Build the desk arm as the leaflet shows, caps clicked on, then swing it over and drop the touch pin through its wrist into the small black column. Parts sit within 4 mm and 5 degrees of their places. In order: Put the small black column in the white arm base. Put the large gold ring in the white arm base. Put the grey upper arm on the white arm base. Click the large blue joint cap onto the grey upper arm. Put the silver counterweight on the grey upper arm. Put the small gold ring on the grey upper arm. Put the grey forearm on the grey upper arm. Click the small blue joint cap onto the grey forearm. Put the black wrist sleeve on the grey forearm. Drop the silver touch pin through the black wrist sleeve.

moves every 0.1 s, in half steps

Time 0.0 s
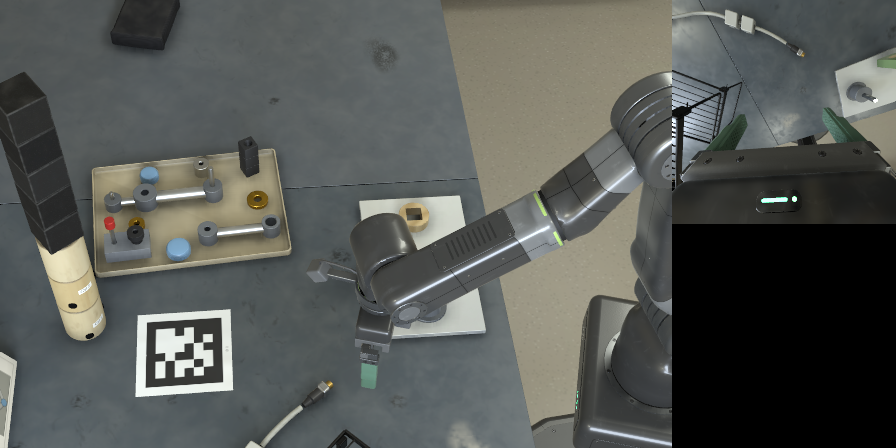C552 R515836456500600500520500598110e592726462

R502498500
B501498501
B502492503
R502500502 B504484506
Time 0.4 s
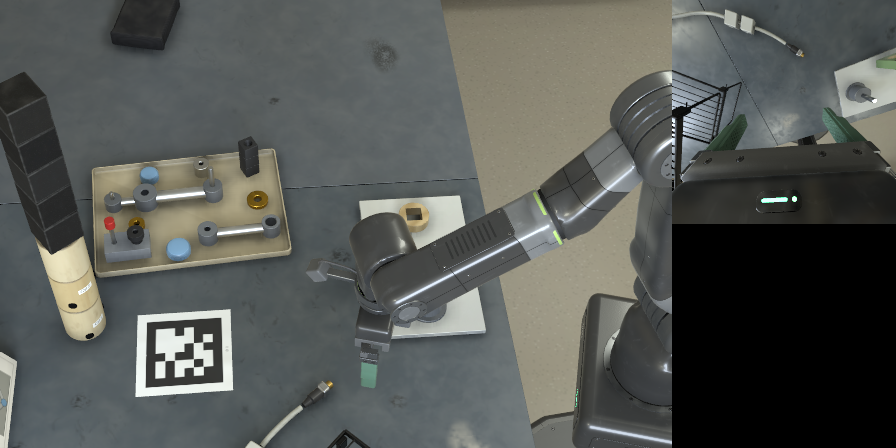C552 R515836457500600500519500598110e592726463

B507475509
B509467511
B511460514
B513454517
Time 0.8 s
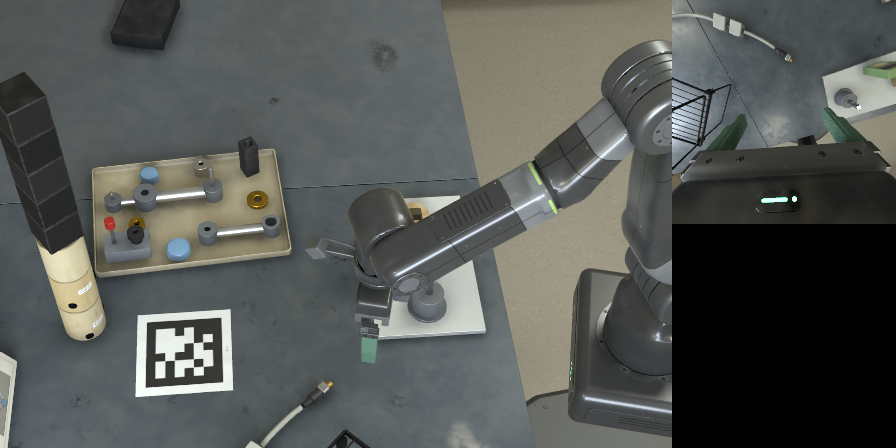C552 R515836468500600500516500599110e591726475

B515448519
B516443521
B517438522
B519435523
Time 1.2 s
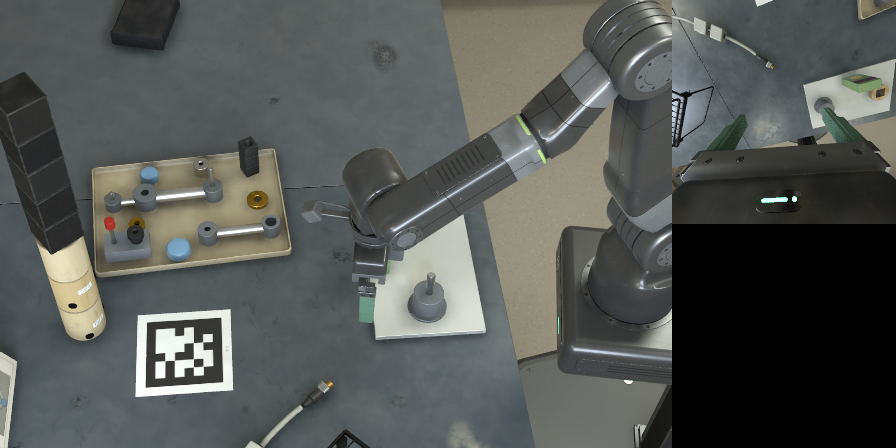C552 R513836486500600500509500600110e589726496

B520432524
B520431525
B520430526
B520431525
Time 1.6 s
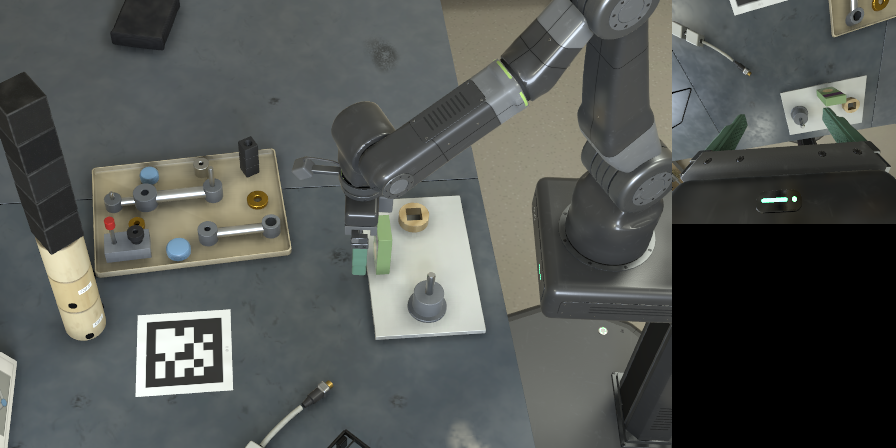C552 R509836507500600500502500600110e584726523

B520433524
B519435523
B517438523
B516443521
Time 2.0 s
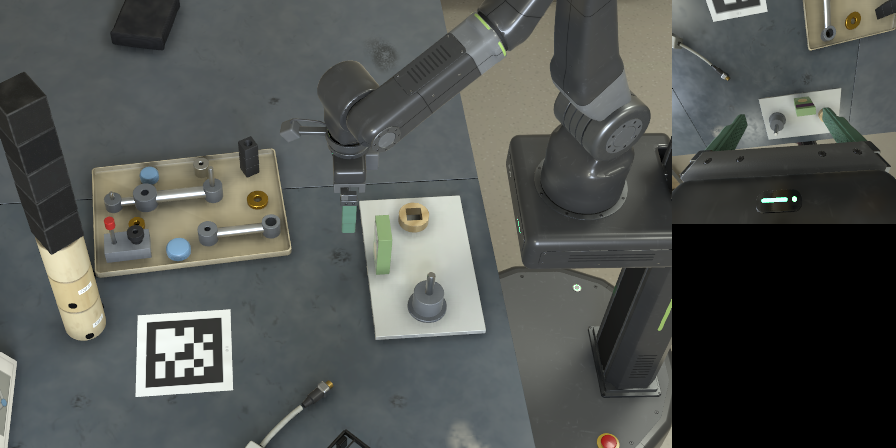C552 R504836526500600500495500600110e578726548

B515448519
B513454516
B511461514
B509468512
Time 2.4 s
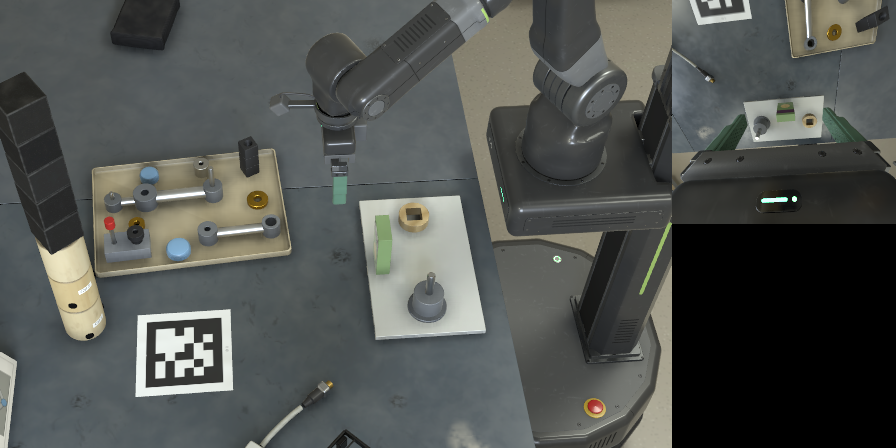C552 R500836538500600500491500600110e572726565

B506476509
B504484506
B502492503
hold
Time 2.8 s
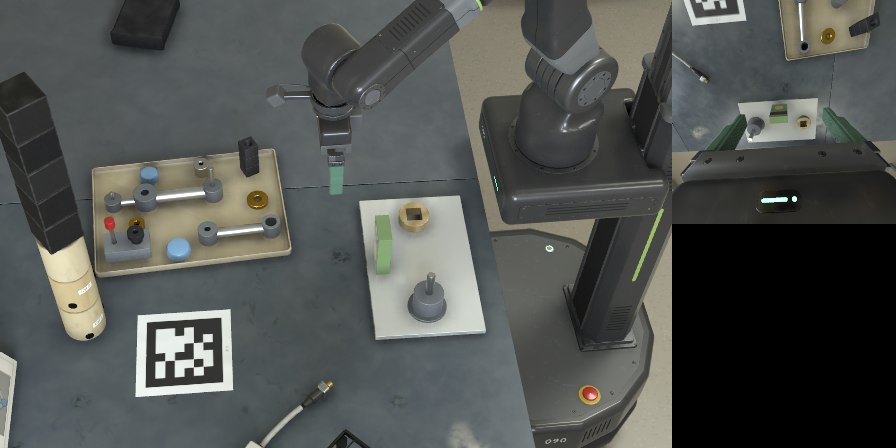C552 R498836543500600500489500599110e570726571

hold
hold
hold
R490504516500500500460
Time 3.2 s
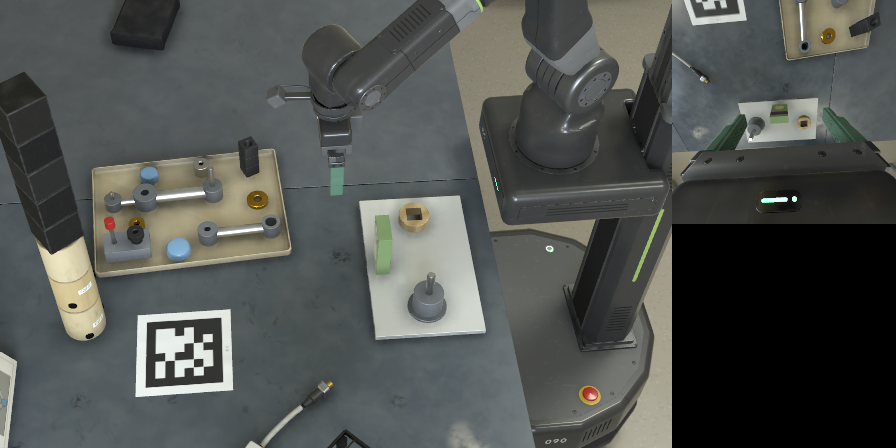C552 R498836542500600500489500599110e570726571

R479508530500500500460
R464514549500496500460
R453518563500490502500
R445522574500480502460
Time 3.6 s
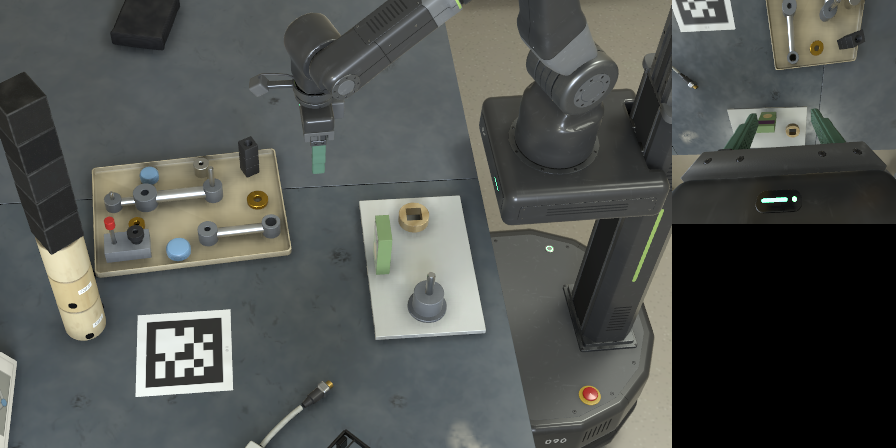C552 R490839554500600500484500599070e564728573

R441524579500474500470
R439524583500474500500
R439526583500476500500
R439528581502476502500
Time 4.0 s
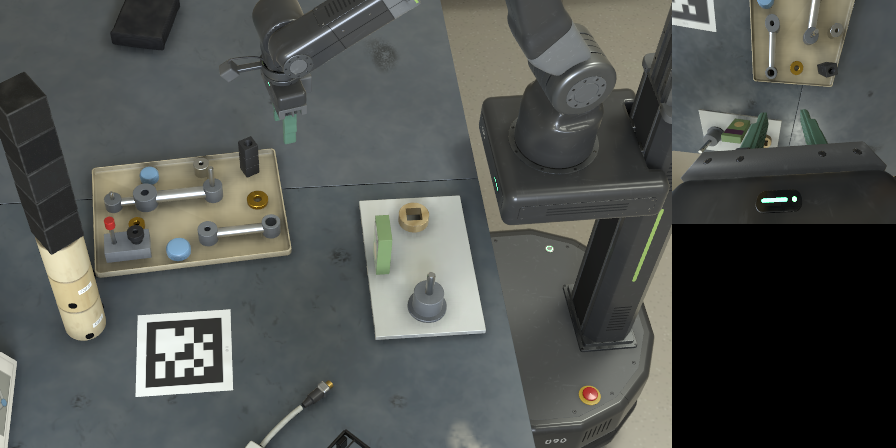C552 R478844569501600499467501595046e553732577

R441534579502474502500
R444542578502474500500
R447550572500476500500
R453562563500486502500
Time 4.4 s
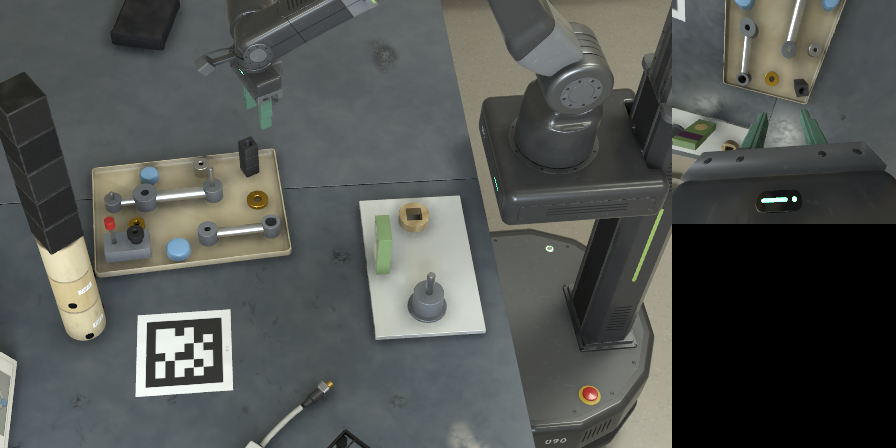C552 R464855587501600499449501586046e539739581

R462570553
R476570536
R485560519502500500500
R496540507
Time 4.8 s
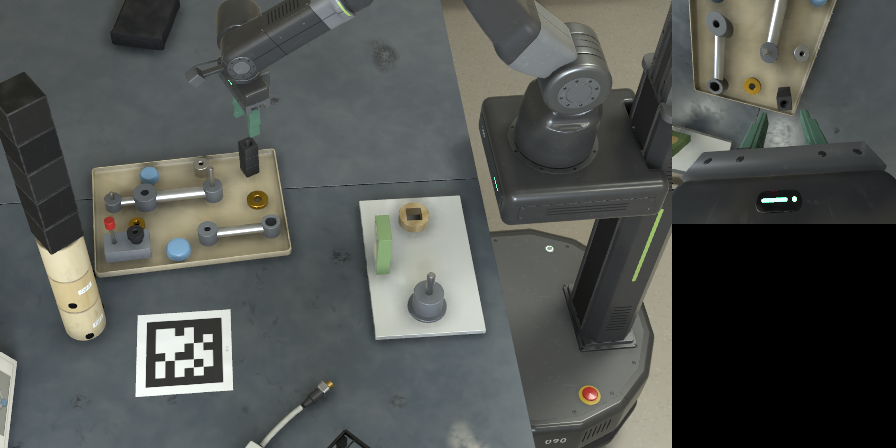C552 R459869593501600500448500586046e528748584

R500522502
R502508498
R502502498
hold
hold
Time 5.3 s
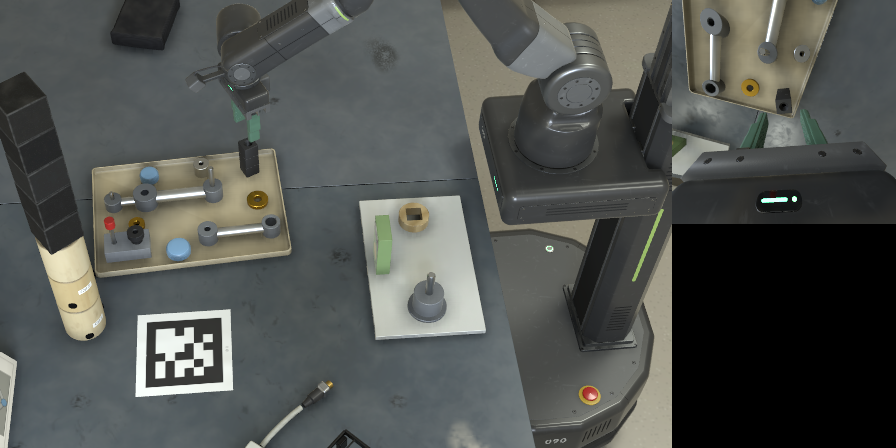C552 R459871593500600500448500586046e526749584

hold
hold
R504498501
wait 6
R502518498
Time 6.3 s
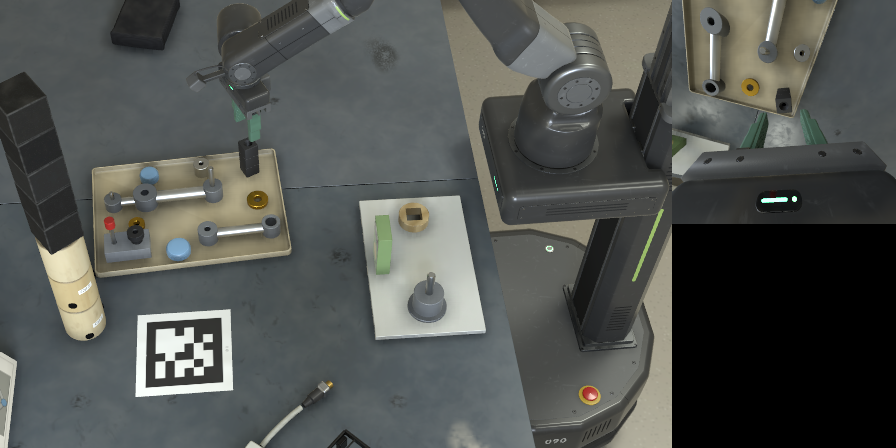C552 R459871594500600500448500586046e526749584

R500538498
R500552498500498500500
R500556500
R502556500
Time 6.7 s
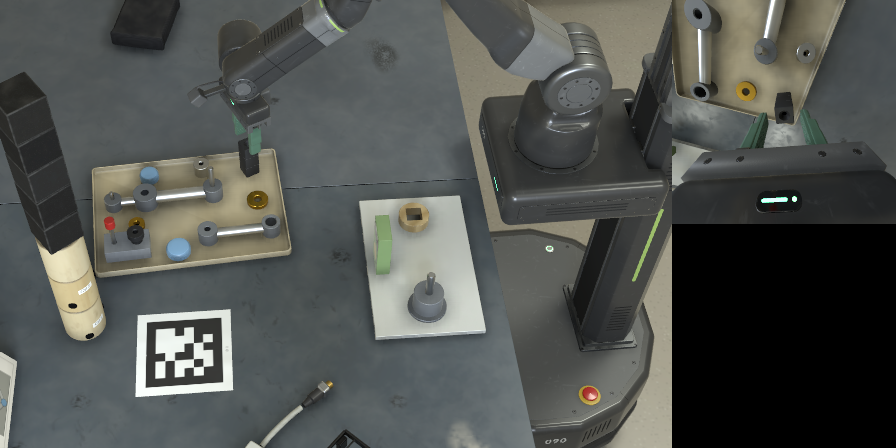C552 R459881593500600500448500585046e521754583

R502550500
R502532500
R502516500
hold
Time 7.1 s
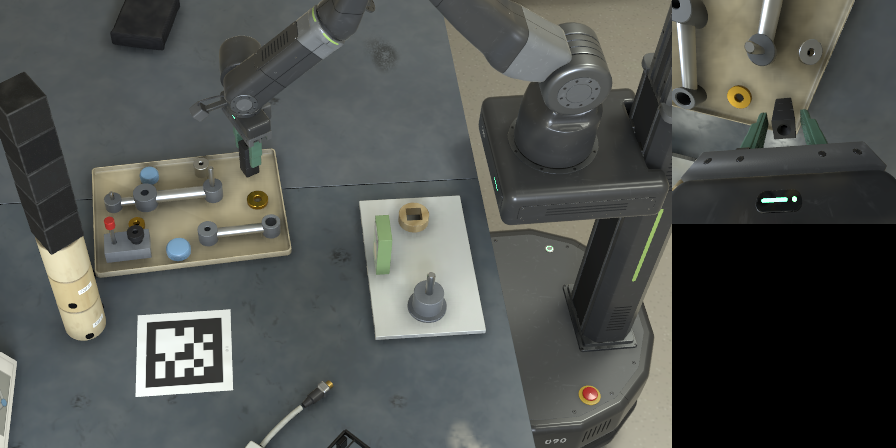C552 R459889593500600500448500585046e517759583

hold
R502500500500500500460
R502500500500500500460
R502498500500500500460
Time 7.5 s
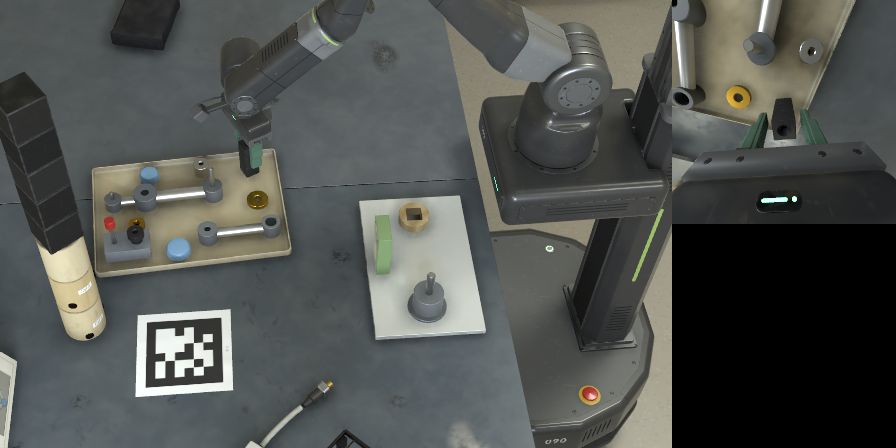C552 R459889593501600500448500585046e517759583

hold
R500498498500500502460
R500500498500500502472
R502500500500500500500
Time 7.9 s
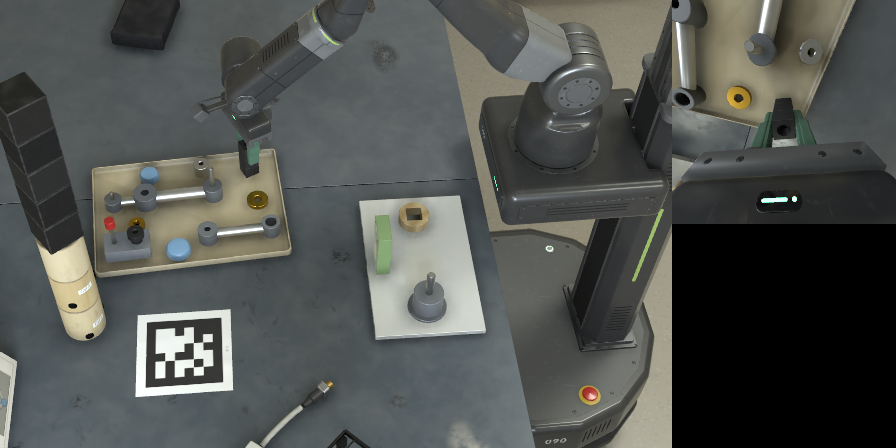C552 R459889593500600500448500585028e517759583

R502500500
hold
hold
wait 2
R502482498
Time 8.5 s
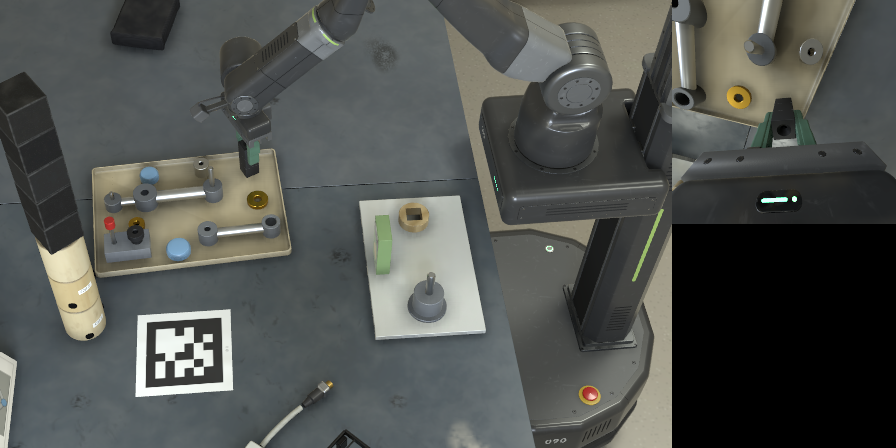C552 R459889593500600500448500585028e517759583

R509462498
R527452490
R549452480500502500500
R574458469500508500500
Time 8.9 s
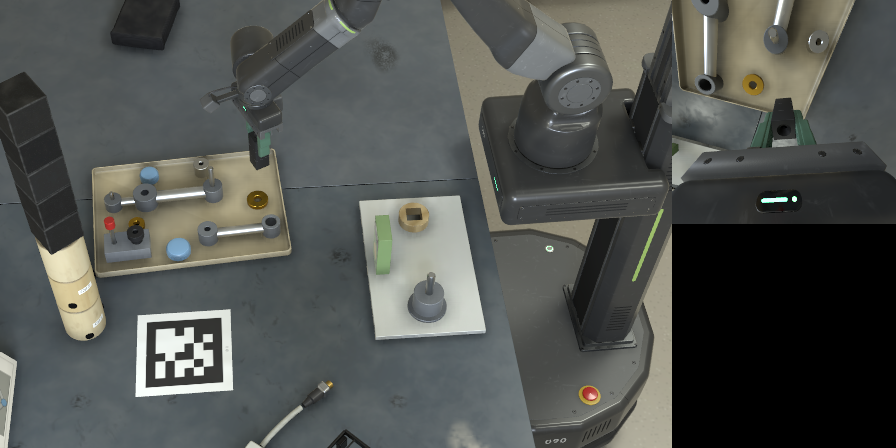C552 R466880590500600500449500586028e524751582

R592466463500516500500
R602474457500522500500
R604480457498528500500
R606484456498526498500
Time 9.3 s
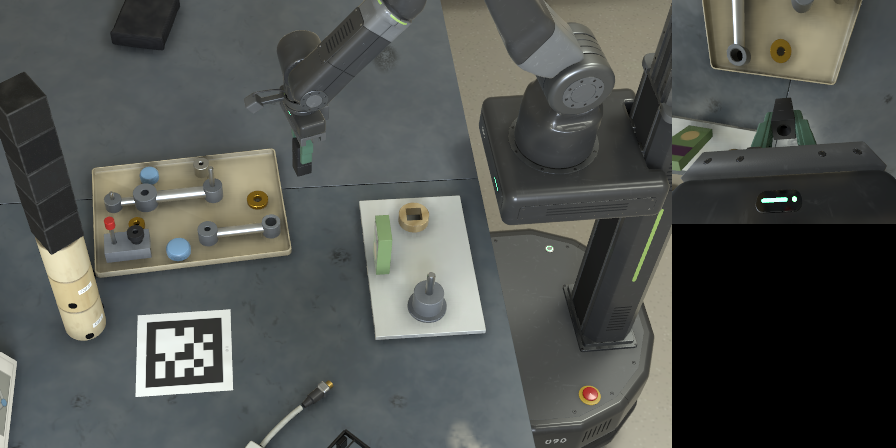C552 R488875581499600500465500594028e538740578

R608486456500524498500
R608488456500526500500
R606492458498528500500
R604496457498526498500
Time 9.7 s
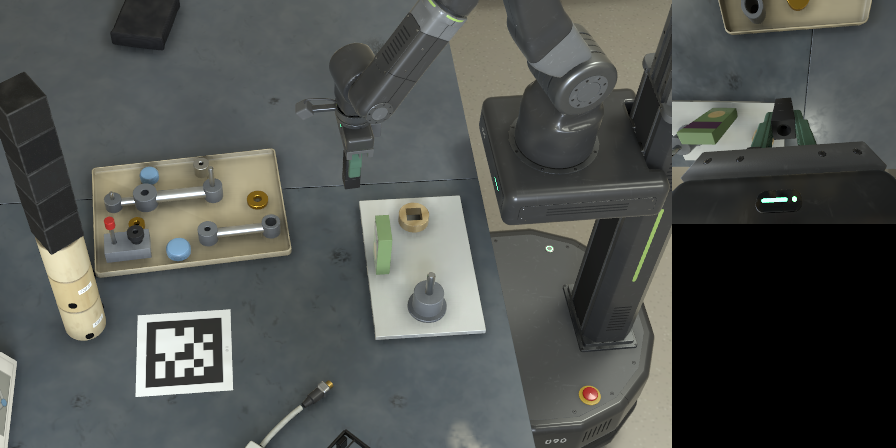C552 R510873572500600500483500599028e552733573

R599500459500522498500
R585506466500512500500
R567512474498504500500
R538514484
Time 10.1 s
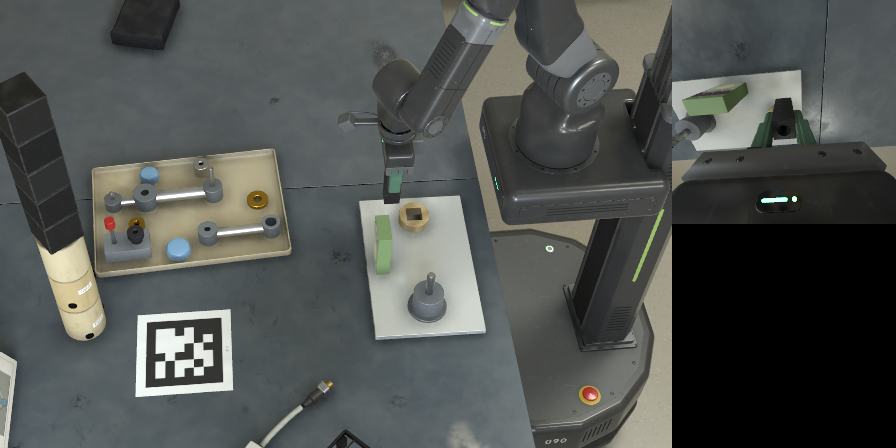C552 R527875565500600500491500600028e561730568

R516512493
R506506499
hold
hold
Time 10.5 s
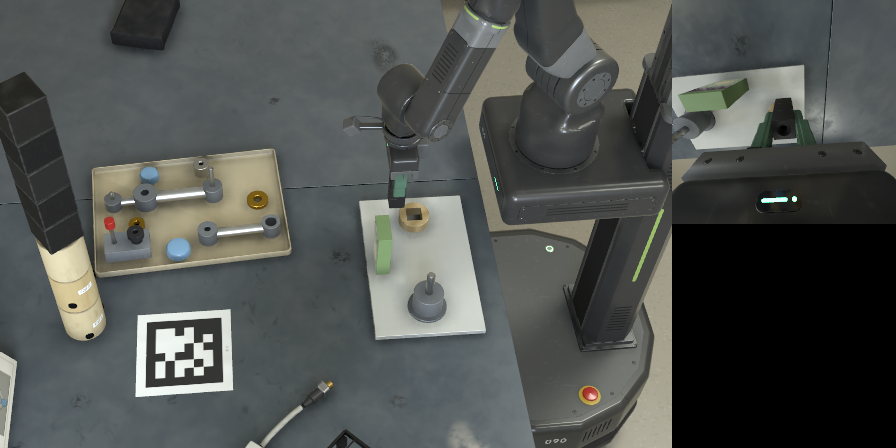C552 R528876565500600500491500600028e560731566

hold
R500500500
hold
hold
hold
hold
hold
hold
R500500502
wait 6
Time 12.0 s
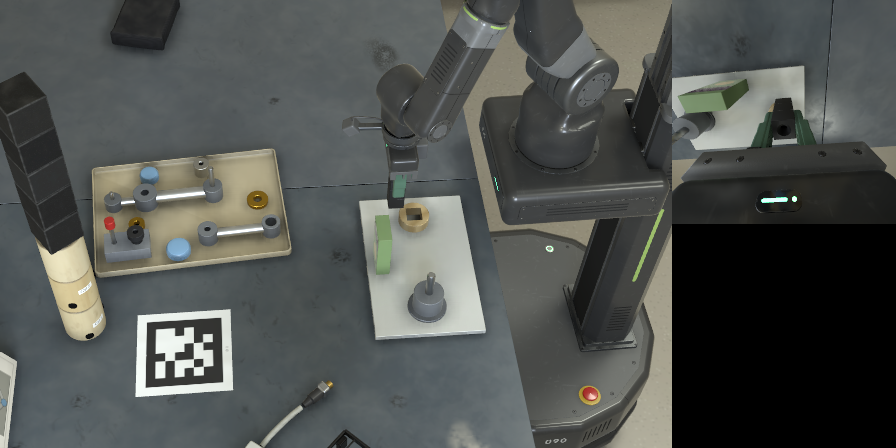C552 R527876565500600500491500600028e560731566

R513502499
R526504495
R536506494
R538508494
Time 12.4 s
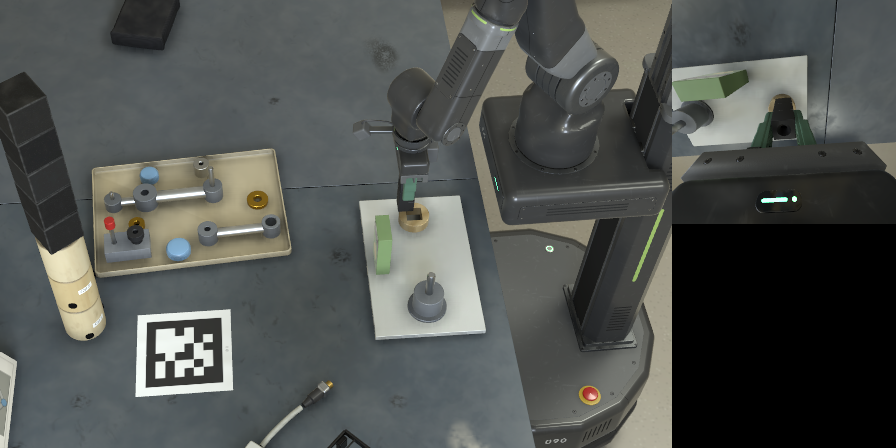C552 R533877564500600500491500600028e561731565

R530512494
R519516498
R510518500
R504518501
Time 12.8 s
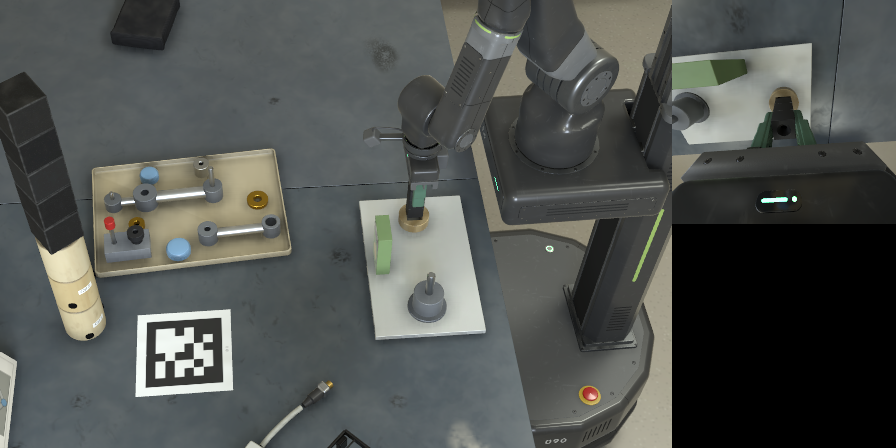C552 R536881563500600500491500600028e560732561

R502518500
R502520500
R500520502
R500518502
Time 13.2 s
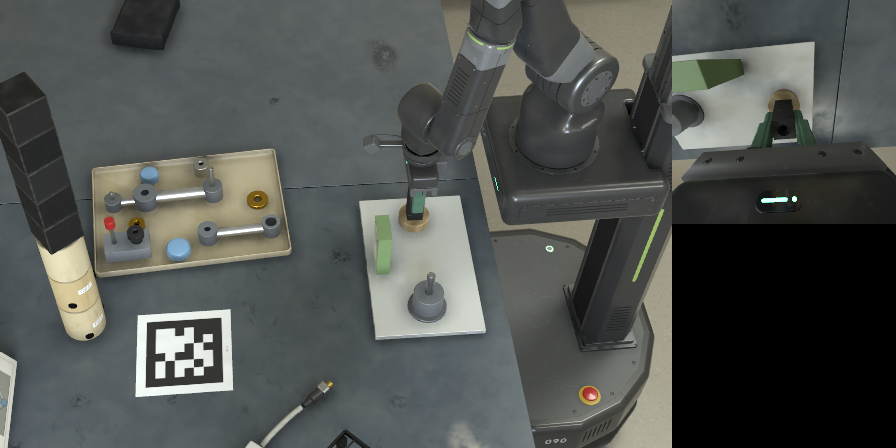C552 R536885563500600500491500600028e555736557

R500514500
R502510500
hold
hold
R502502502500500500516
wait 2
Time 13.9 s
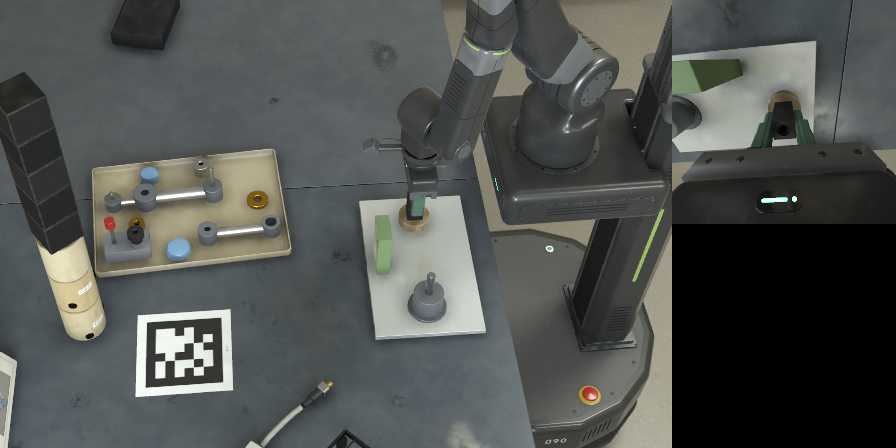C552 R536887563500600500491500600028e553738555

hold
hold
hold
hold
hold
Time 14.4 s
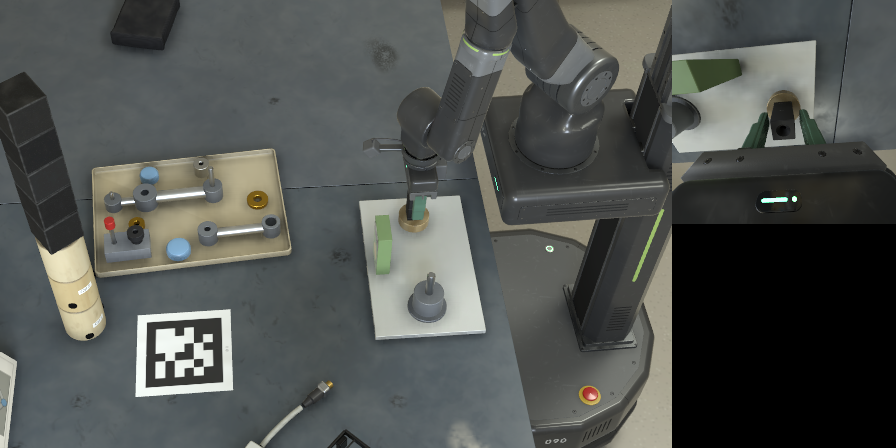C552 R536887563500600500491500600044e553738555

R500478500
R500458500
R500448502
R491450504500500500514
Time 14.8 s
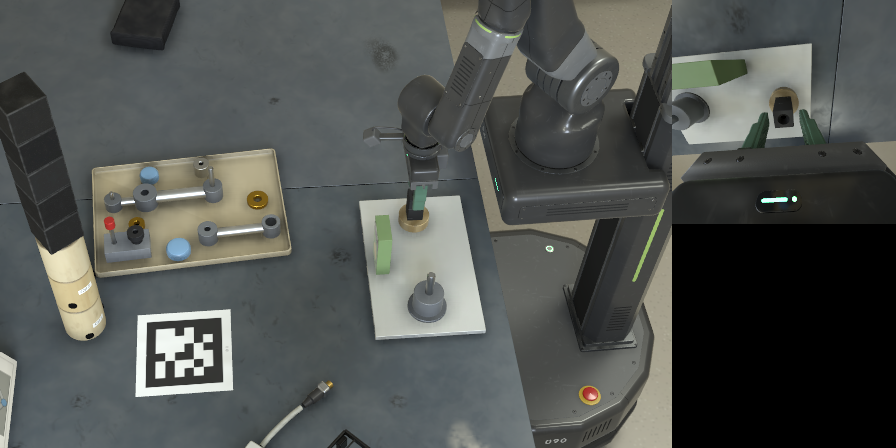C552 R536879563500600500491500600044e560732561

R468458505
R444472510
R417490514500498500500
R398504516
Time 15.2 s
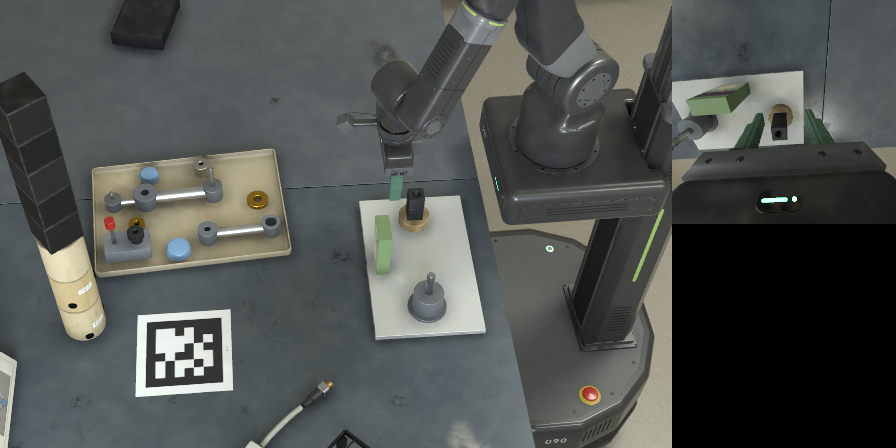C552 R522874565500600499490501599058e561730568

R389514518502498500500
R389518518502496500500
R389522518
R391524519500498502500
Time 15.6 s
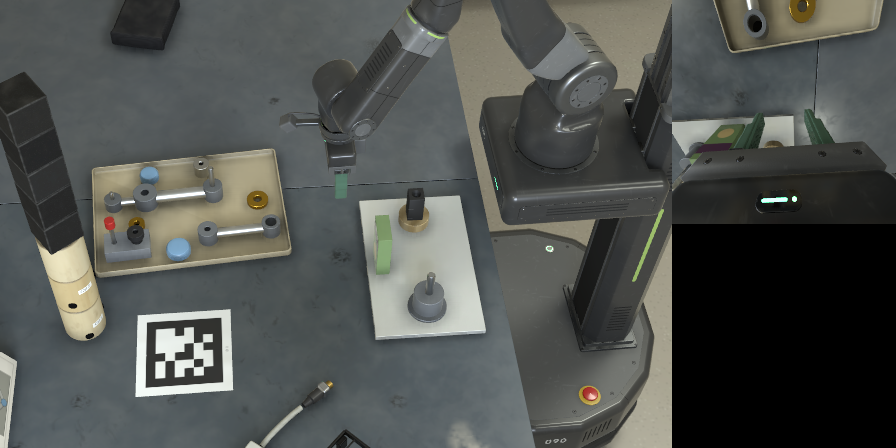C552 R501878568501600500488500599058e545738569

R392526517500498502500
R394526517500496502500
R396530518
R400534517
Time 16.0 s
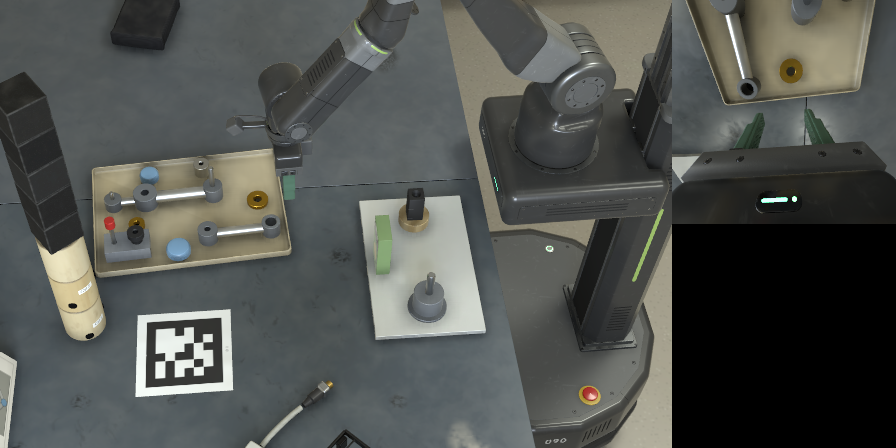C552 R478884572501600500486500599058e530748571

R417534514
R438532511
R466524505
R487516503
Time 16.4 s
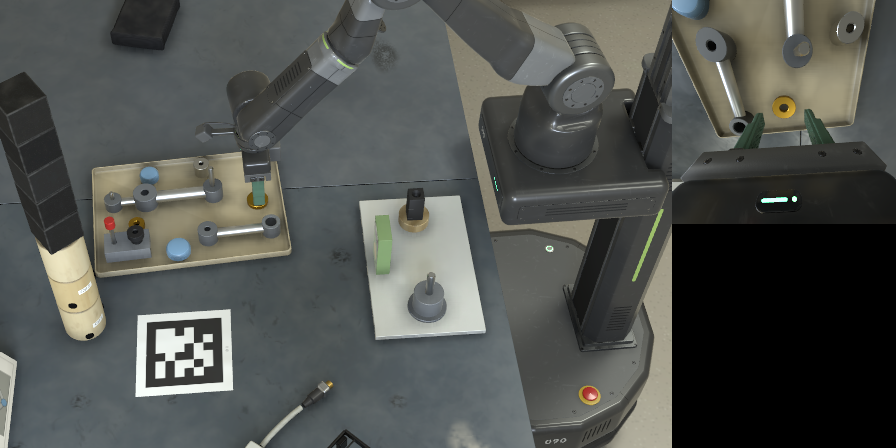C552 R464891574500600500486500599058e520758572

R498506502
R502502500500498500500
hold
R502498500
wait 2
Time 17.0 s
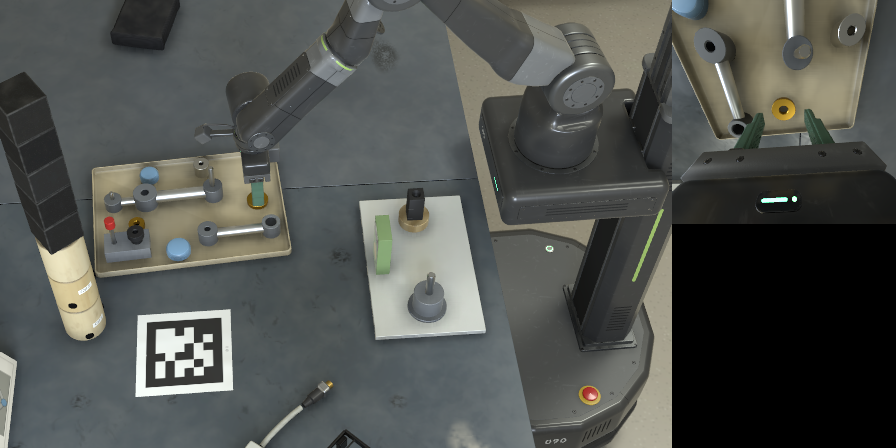C552 R464892575500600500485500599058e519759572

R502498500
hold
hold
R502498500
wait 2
R502512500
R502526498
R502532498
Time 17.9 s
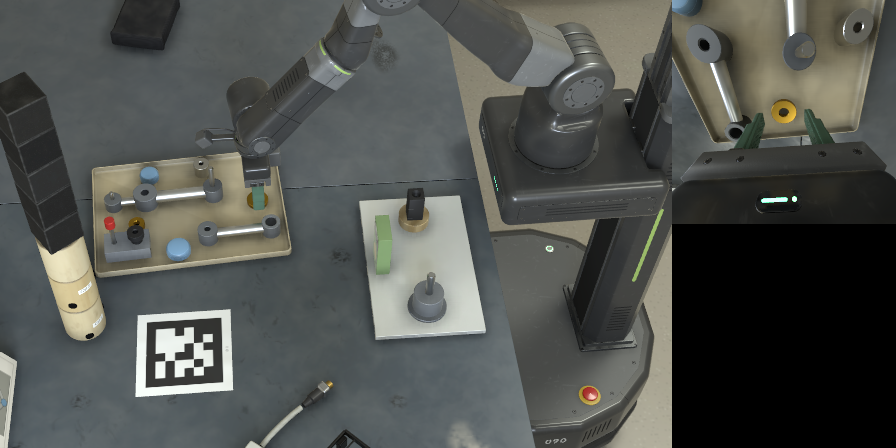C552 R464895574500600500485500599058e518761571

R502530500
R502522500
R500510500
hold
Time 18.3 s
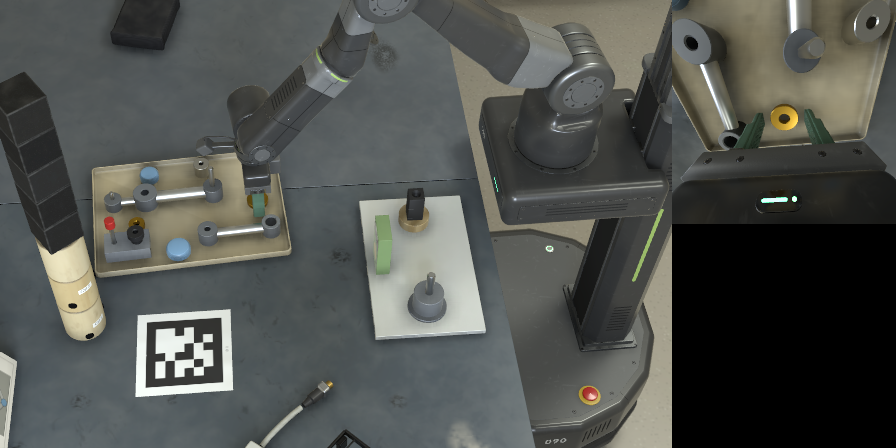C552 R464899574500600500485500599058e515764571

hold
R502498500500500500460
R502498500500500500460
R502500500500500500460
hold
R502498500500500502460
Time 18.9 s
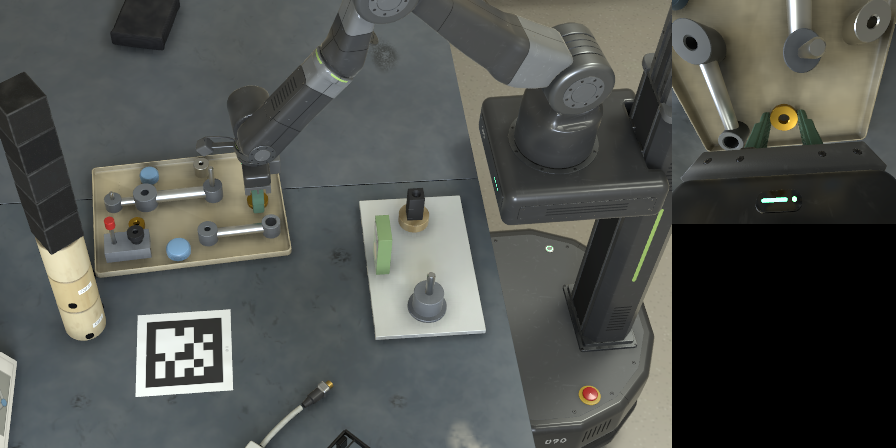C552 R464900574500600500485500599039e515764571

hold
hold
hold
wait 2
R502480500
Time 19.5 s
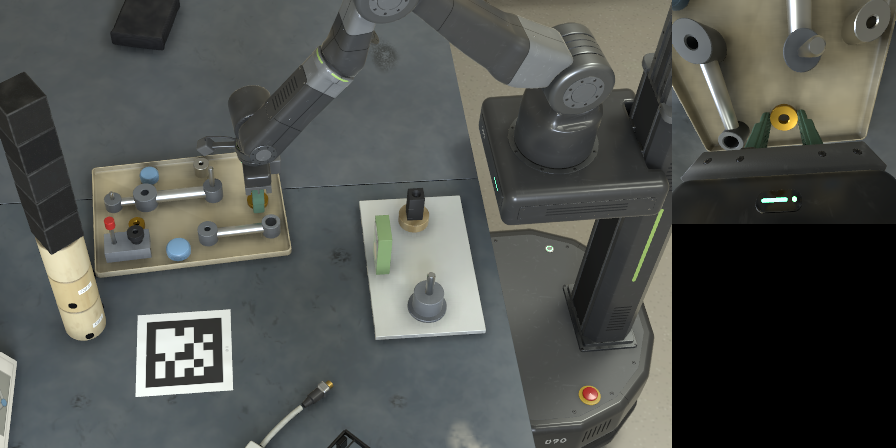C552 R464899574500600500485500599038e516764571

R504458499
R515436489
R529426478
R549426462
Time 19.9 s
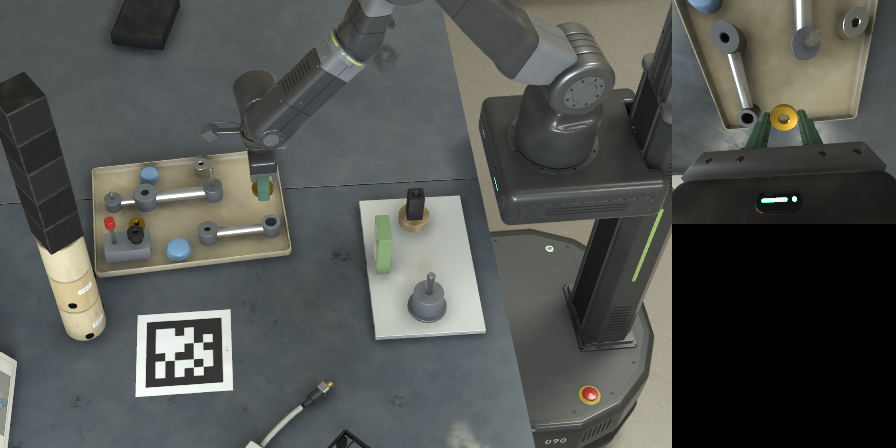C552 R468886571499600500485500599038e523755571

R567434447500498498500
R577446439500492498500
R580456436500486498500
R585466433500486500500
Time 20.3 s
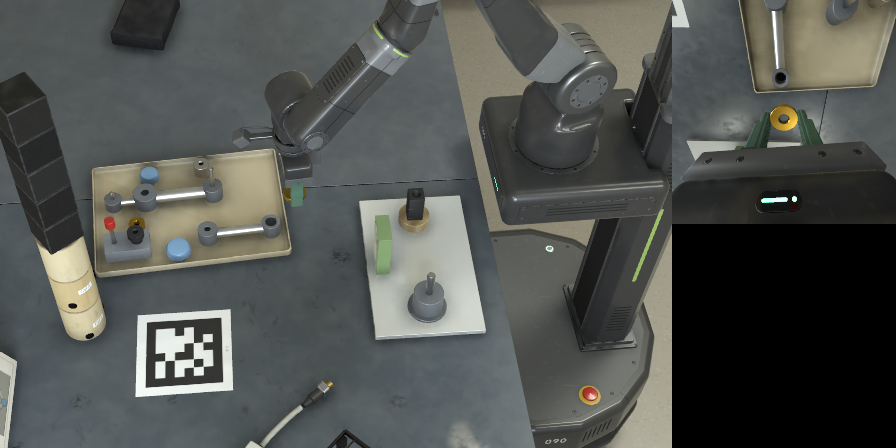C552 R482876560500600500480500598038e538743565

R585470431500488500500
R587474431500488500500
R587476433498490498500
R587478433498490498500
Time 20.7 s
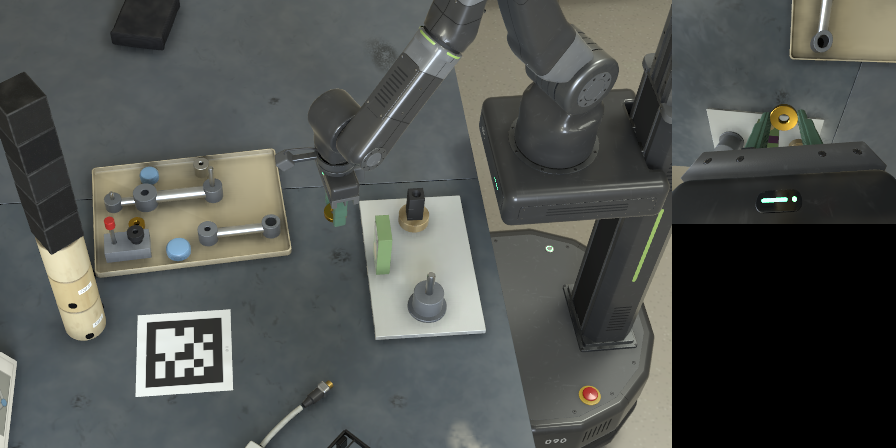C552 R502870543500600500471500596038e552736560

R585478431498490500500
R585478431500488500500
R587480431500486500500
R587484433498486500500
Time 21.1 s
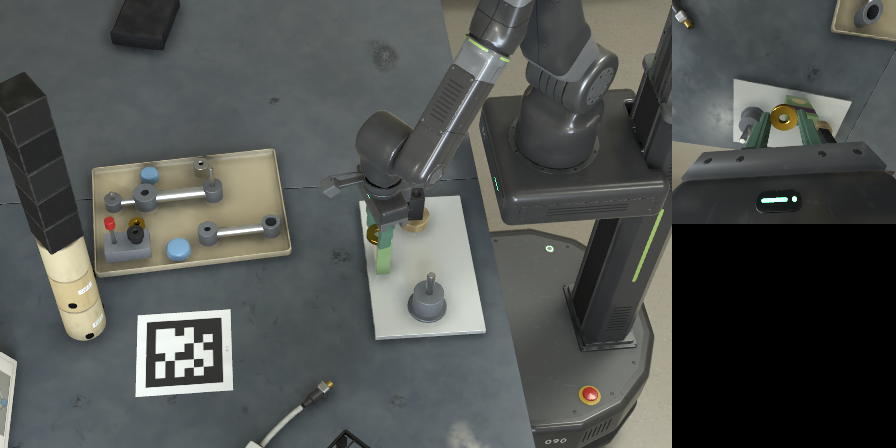C552 R520866528499600501462499593038e565732555

R582488434498490500500
R570496444498494498500
R555504457
R532510476
